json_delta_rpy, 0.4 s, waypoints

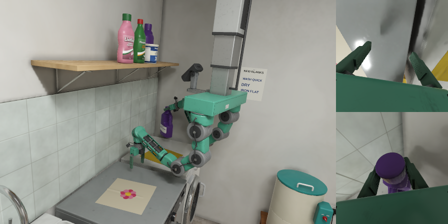R 640 -341 332, 88 -14 -45, -16 -99 0, 56. L 453 251 54, 0 0 -100, 0 -100 0, 104. Base. Camera -526 1345 841, 55 -80 -25, -81 -58 8

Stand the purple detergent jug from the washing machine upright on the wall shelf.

{"right": {"position": {"x": -155.8, "y": -0.2, "z": 68.8}, "rotation": {"roll": 0.0, "pitch": -0.8, "yaw": 2.2}, "grip": 0.45}, "left": {"position": {"x": 1.2, "y": -0.8, "z": -0.2}, "rotation": {"roll": 0.0, "pitch": -0.1, "yaw": 0.0}}, "base": {"forward": -0.1, "left": 0.2, "turn_left": 0.0}}
